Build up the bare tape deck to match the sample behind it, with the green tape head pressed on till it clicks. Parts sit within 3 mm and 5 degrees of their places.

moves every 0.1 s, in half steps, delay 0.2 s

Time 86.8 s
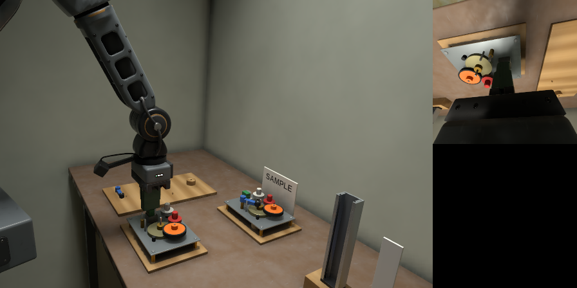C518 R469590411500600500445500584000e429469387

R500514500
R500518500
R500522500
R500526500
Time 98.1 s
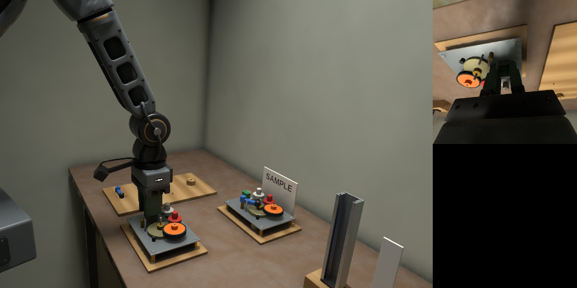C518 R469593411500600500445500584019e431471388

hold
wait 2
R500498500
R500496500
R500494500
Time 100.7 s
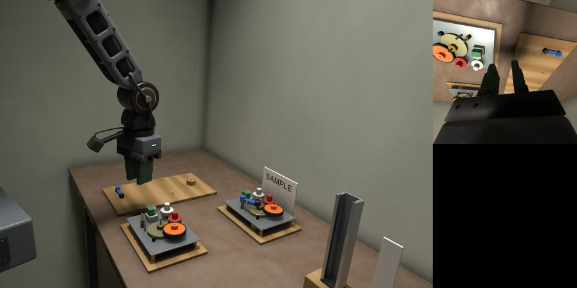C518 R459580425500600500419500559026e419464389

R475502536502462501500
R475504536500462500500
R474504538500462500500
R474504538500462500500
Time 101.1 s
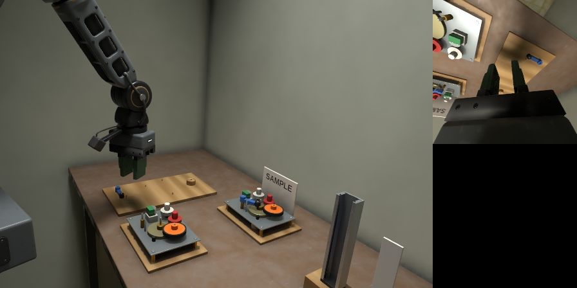C518 R454580433500600500406500534026e417465392

R475504536500464500503
R475504536500464500500
R475502536500462500500
R475502536500462500500
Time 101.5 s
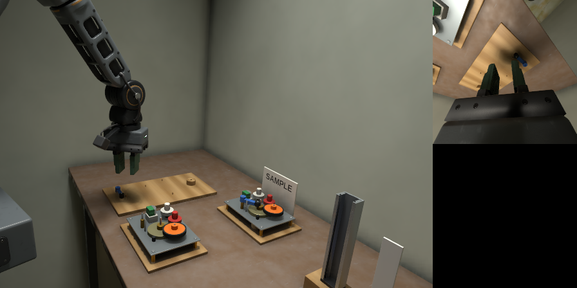C518 R448581441500600500400500504029e415467398

R475502534502464501500
R475504534502466501500
R475504534500466500500
R478506533499468502500
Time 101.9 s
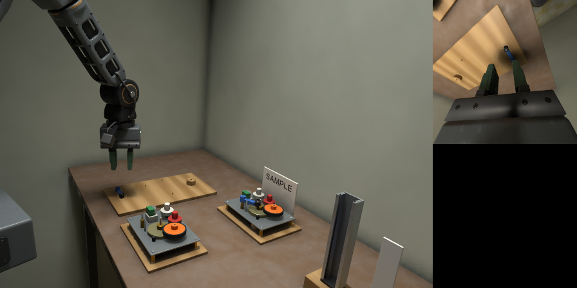C518 R443582448500600500402500480029e413468400

R481508529500468500500
R483516524500470500500
R484522520500474500500
R491526514
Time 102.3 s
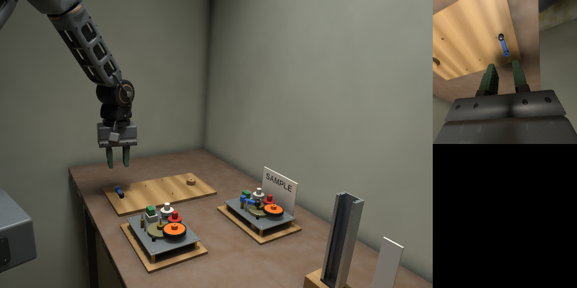C518 R438583454500600500410500457029e412470405

R494530506502496501500
R497530501
R500526500500500500500
R500524500
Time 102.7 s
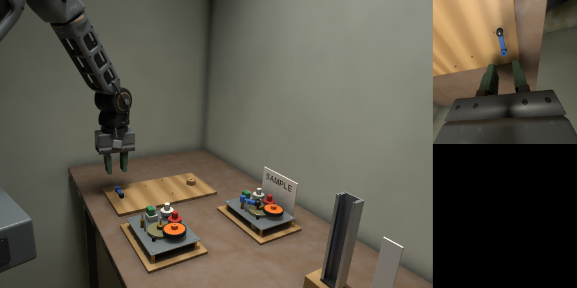C518 R436589457500600500414500449029e412473409

R500524500
R500520500
R500516500
R500512500
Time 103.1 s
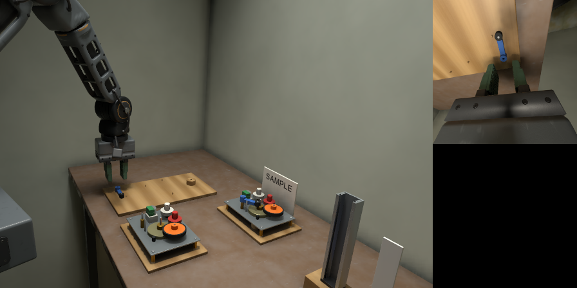C518 R436595457500600500414500449029e414476412

R500510500
R500508500
hold
hold
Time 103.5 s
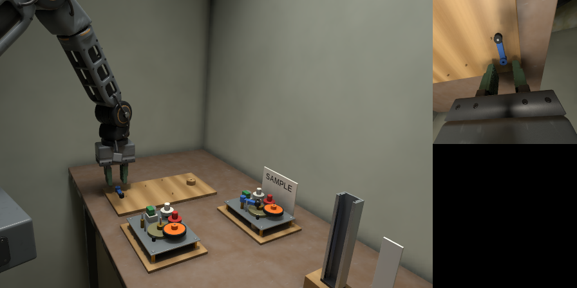C518 R436597457500600500414500449029e414477413

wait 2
R502506501
R503510499500500500496
R503516499
R501518498500500500494
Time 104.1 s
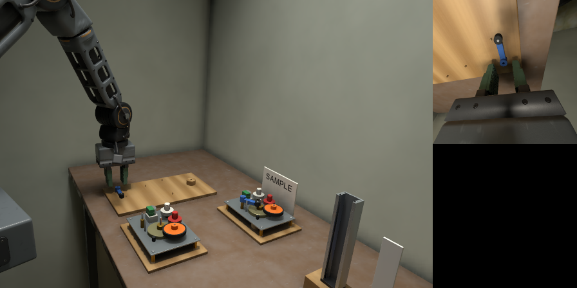C518 R436598457500600500414500449029e415478414

R500518500
R500514500
hold
hold
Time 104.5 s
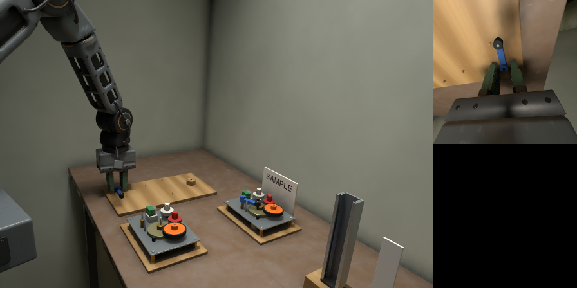C518 R437602457500600500414500449023e416481416

R500500500500500500494
hold
R500500500500500500494
hold
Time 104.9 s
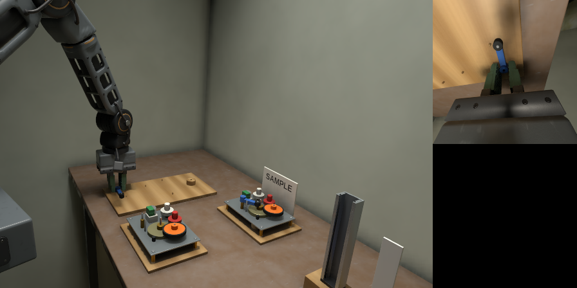C518 R437602457500600500414500449017e416481416

R500500500500500500495
hold
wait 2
R501496498
R503490499
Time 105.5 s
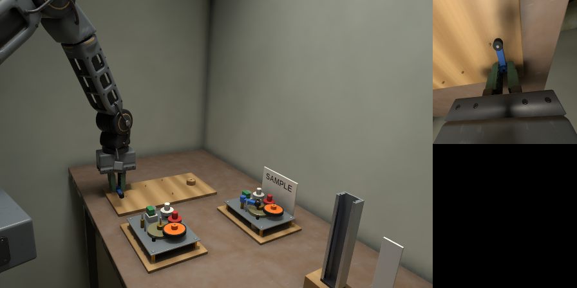C518 R437602457500600500414500449013e416481416

R502480501
R500470500
R498460499
R498454499500498500500
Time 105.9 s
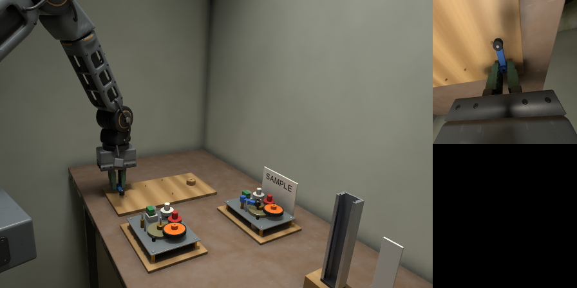C518 R437599457500600500414500449013e416480415

R500446500500496500500
R503442497500492500500
R512446479500488500500
R520456461500484500500
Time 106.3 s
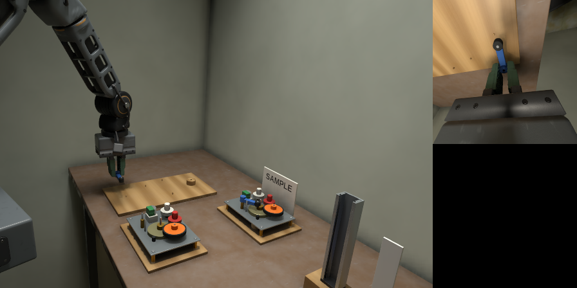C518 R437589457500600500415500447013e413474410

R530472445499482502500
R535488436497482501500
R538496429498482499500
R539496427501480498500
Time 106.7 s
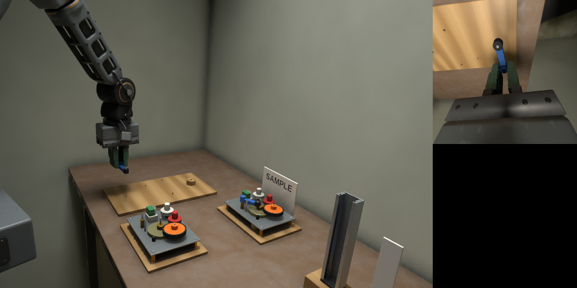C518 R442581447499600500422500437013e412468401

R537496424500480500500
R537498424498480499500
R539498427498480499500
R538498429500482500500
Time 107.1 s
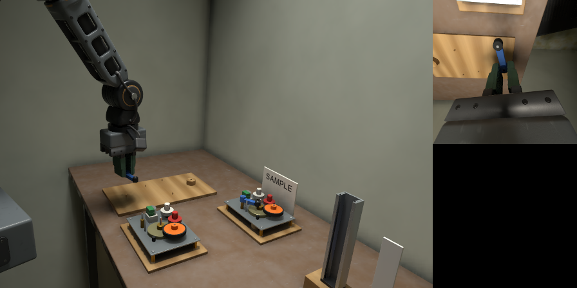C518 R450580432500600500432500427013e414464393

R537498430500482500500
R535498436498482499500
R532500439498486499500
R530502445500490500500
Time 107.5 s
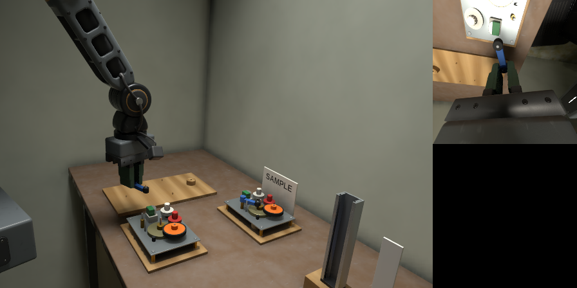C518 R458580417499600500443500418013e417463386

R525510454
R518522466
R509530480499500497500
R503530492
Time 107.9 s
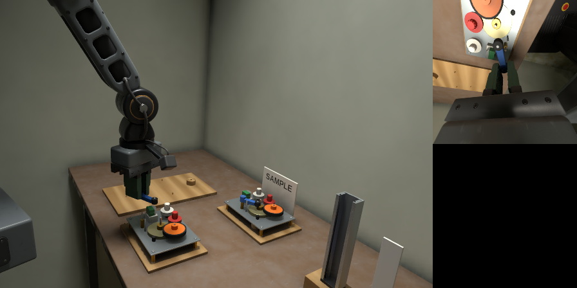C518 R464581406499600501448500415013e420463381

R500522500
R500516500
hold
R500502500
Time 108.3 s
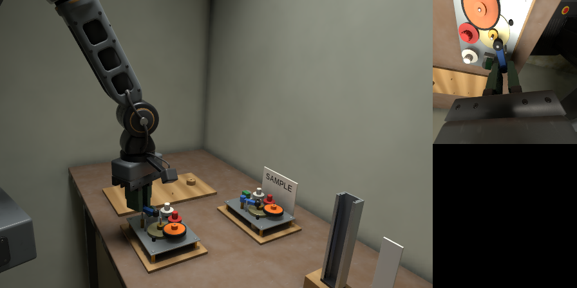C518 R464587404500600500448500415013e425465383

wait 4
R499502502
R501504503500498500500
hold
hold
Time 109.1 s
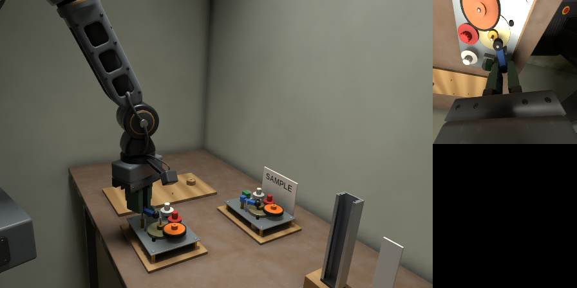C518 R464588404500600500448500415013e425466383

hold
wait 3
R500502500
hold
R501504498
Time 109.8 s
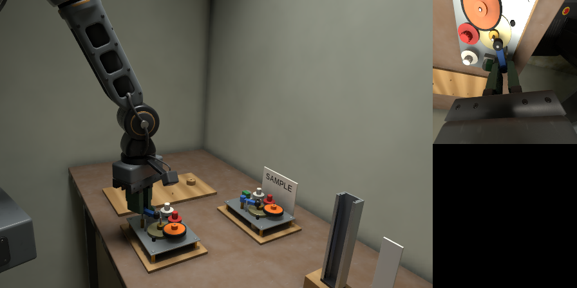C518 R465588405500600500449500414013e426466383

R501506498
R500506500
R500504500
R500502500
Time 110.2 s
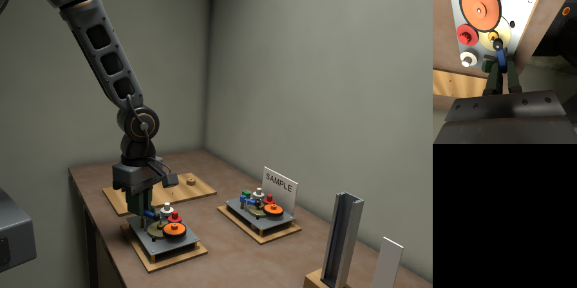C518 R465589404500600500449500414013e426466384

hold
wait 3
R500502500
R500504500
R500506500
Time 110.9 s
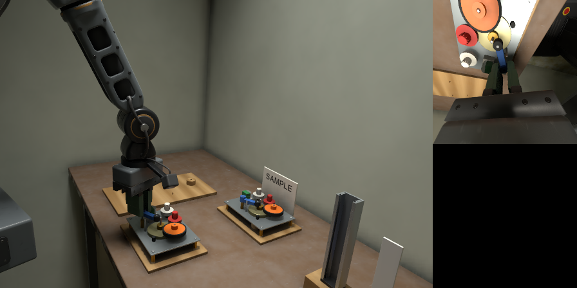C518 R465589405500600500449500414013e427467384

R500508500
R500508500
R500508500
R500508500
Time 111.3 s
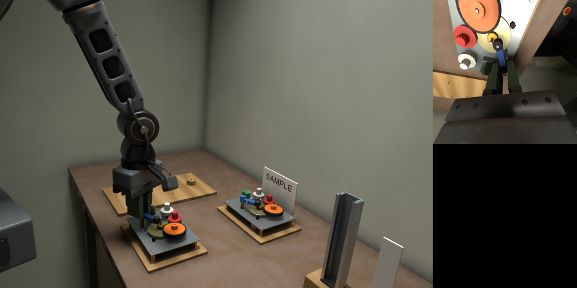C518 R464591404500600500449500414013e427467384

R500506500
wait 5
R500502500500500500515
R500502500500500500506
hold
hold
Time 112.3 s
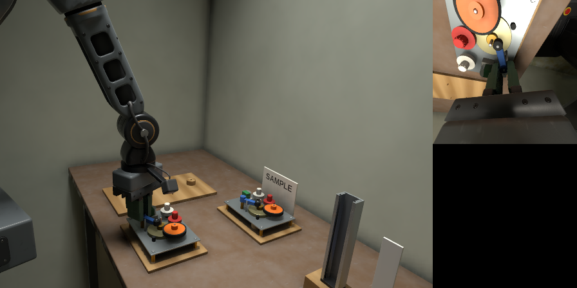C518 R465592405500600500449500414013e428468385

hold
hold
hold
hold
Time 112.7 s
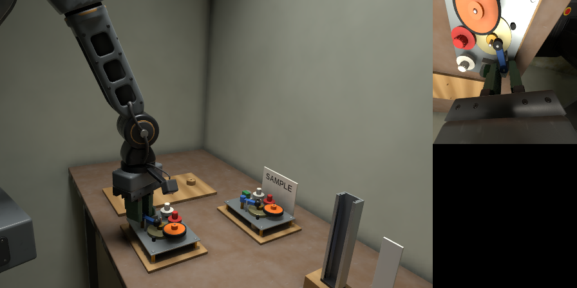C518 R464592404500600500449500414019e429468385

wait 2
R500496500
R500492500
R500486500
R500480500
R498472499
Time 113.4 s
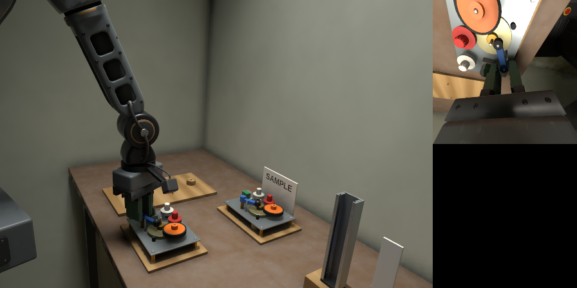C518 R465592405500600500449500414019e428468385

R498468499
R500464500
R500462500499500502506
R501460498
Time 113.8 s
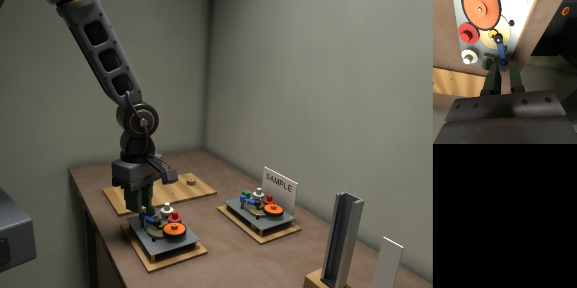C518 R464586404501600500449500414019e424465383

R504460495500500500520
R509458493
R512460491500500500523
R515464488
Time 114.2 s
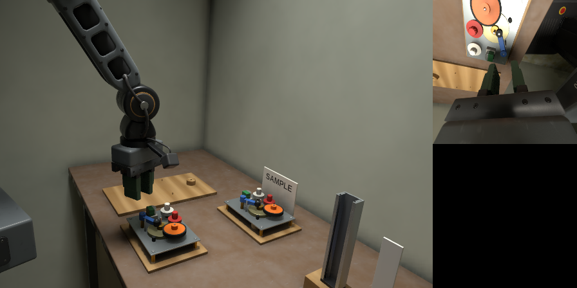C518 R465577404500600500449500414034e417461378

R515468486500500500519
R515470486
R515474488500500500519
R515478488
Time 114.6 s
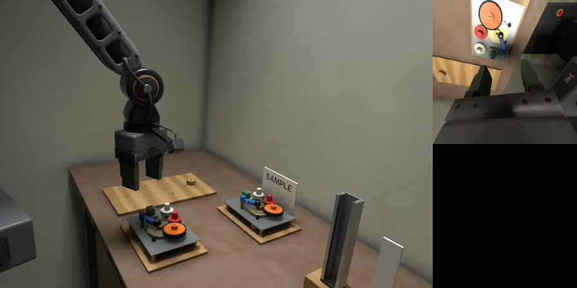C518 R467570402500600500449500414061e414459376

R512482489500500500519
R506488494
R505492498
hold
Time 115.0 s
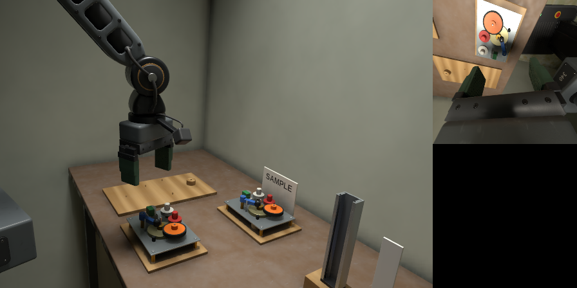C518 R470565399500600500449500414089e413458374

hold
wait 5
R501500498
hold
hold
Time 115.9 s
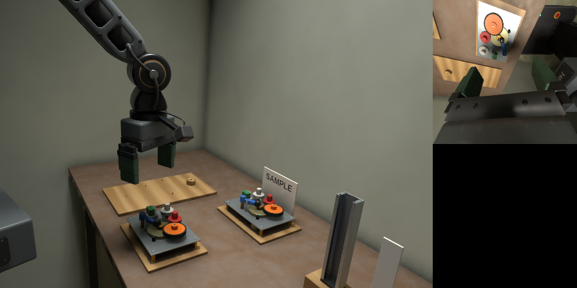C518 R471564399500600500449500414094e412458373

hold
hold
hold
hold
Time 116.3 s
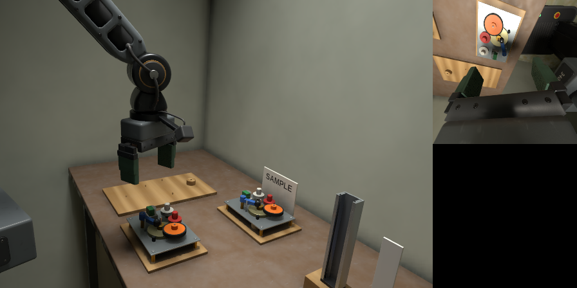C518 R471564399500600500449500414094e412458373

hold
hold
hold
hold
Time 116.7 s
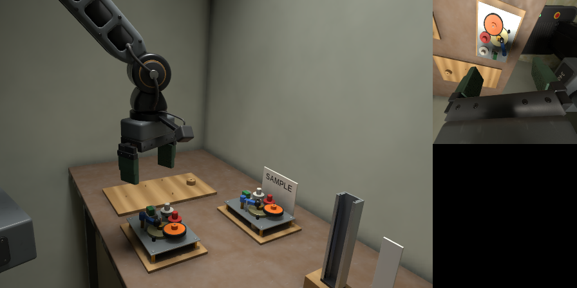C518 R471564399500600500449500414094e412458373

done
